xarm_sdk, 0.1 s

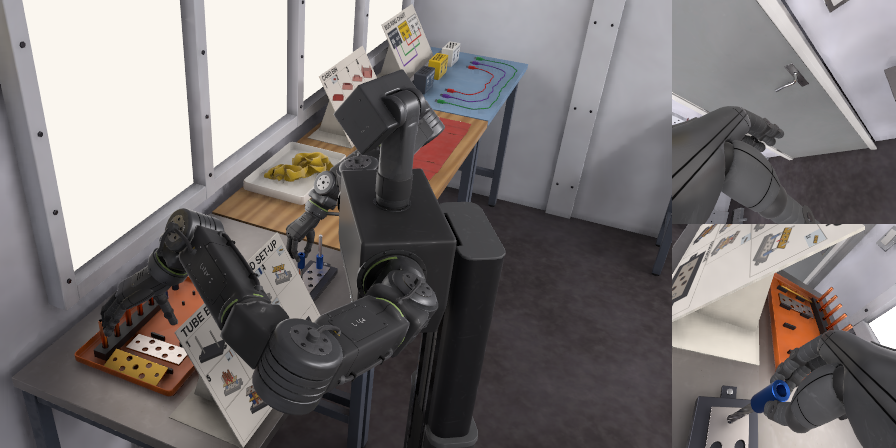R 176 -454 986, 1 5 -100, 88 47 3, 12, tips 13 27 104, 20 53 105, 6 50 105, -9 36 47, -18 35 43. L 493 165 1297, 0 0 -100, -100 0 0, 81, tips 13 10 103, 18 -89 104, 3 -90 105, -11 -90 102, -24 -88 86. Base. Camera 319 1102 2071, -13 -84 -53, -99 12 4
right.set_servo_cartesian([175.6, -453.9, 985.7, 178.3, -2.3, 117.9])
right.set_gripper_position(125)
right.move_thumb(12.6, 26.9, 104.2)
right.move_index(19.7, 52.6, 105.3)
right.move_middle(5.6, 50.1, 104.8)
right.move_ring(-8.8, 36.0, 46.8)
right.move_little(-18.4, 35.3, 42.5)
left.set_servo_cartesian([493.2, 165.3, 1297.4, 179.9, 0.0, -90.0])
left.set_gripper_position(850)
left.move_thumb(12.7, 10.4, 103.3)
left.move_index(17.7, -89.1, 104.2)
left.move_middle(3.3, -89.6, 105.2)
left.move_ring(-10.5, -90.1, 102.1)
left.move_little(-23.7, -87.9, 85.7)
base.move(0.0, 0.0, 0.0)

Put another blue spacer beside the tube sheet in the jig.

right.set_servo_cartesian([175.2, -454.5, 964.0, 178.3, -2.3, 118.0])
right.set_gripper_position(0)
right.move_thumb(13.7, 36.2, 101.5)
right.move_index(18.8, 47.0, 103.6)
right.move_middle(5.5, 46.8, 103.4)
right.move_ring(-9.0, 36.2, 46.5)
right.move_little(-18.0, 35.1, 42.8)
left.set_servo_cartesian([493.3, 165.3, 1297.3, 179.8, 0.0, -90.0])
base.move(0.0, 0.1, 0.0)
